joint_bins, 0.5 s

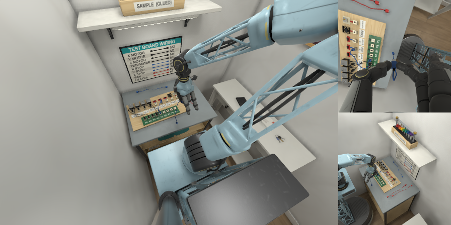R joints 97 26 100 140 144 -55 15, 406 -80 312, -6 -6 -100, -97 -22 7, 10, tips 0 -20 176, 30 101 174, 0 14 176, -30 94 177. Torso joints 612. Base. Camera 5 177 899, 50 -20 -84, -37 -93 0

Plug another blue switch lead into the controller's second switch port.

128 128 128 128 128 128 128 0 128 128 128 128 128 128 128 128 128 128 128 128 128 128 128 128
